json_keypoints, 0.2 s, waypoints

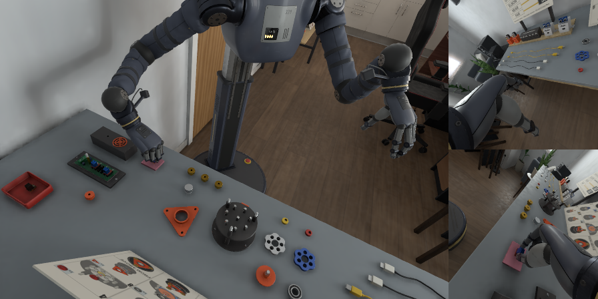R 282 -480 32, 0 0 -100, 76 65 0, 1, tips 15 36 125, 15 61 126, 6 44 74, -10 40 66, -22 39 60. L 579 116 241, 0 0 -100, -100 0 0, 96, tips 15 12 123, 21 -106 124, 4 -106 125, -13 -107 122, -28 -104 102. Base. Camera 875 -556 675, -62 35 -70, 38 92 13
{"right": {"points": [281.9, -480.6, 152.2, 274.2, -487.0, 32.1, 290.3, -473.4, 32.2], "thumb": [14.8, 36.5, 125.4], "index": [15.3, 61.5, 126.0], "middle": [6.3, 43.5, 74.4], "ring": [-9.9, 40.2, 66.1], "little": [-21.6, 39.2, 59.9]}, "left": {"points": [578.8, 116.1, 361.3, 520.8, 116.1, 241.3, 636.8, 116.1, 241.3], "thumb": [15.0, 12.0, 123.1], "index": [21.1, -105.7, 124.2], "middle": [4.0, -106.2, 125.3], "ring": [-12.6, -106.9, 121.5], "little": [-28.2, -104.4, 102.2]}, "base": [0.0, 0.0, 0.000]}

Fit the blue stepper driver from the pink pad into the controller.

{"right": {"points": [282.0, -480.8, 153.0, 274.7, -486.8, 33.0, 290.0, -473.9, 33.1], "thumb": [15.8, 45.4, 121.4], "index": [17.3, 48.5, 122.1], "middle": [6.3, 43.5, 71.4], "ring": [-9.9, 40.2, 63.1], "little": [-20.6, 39.2, 57.9]}, "left": {"points": [579.0, 115.9, 361.2, 521.0, 115.9, 241.2, 637.0, 115.9, 241.2]}}
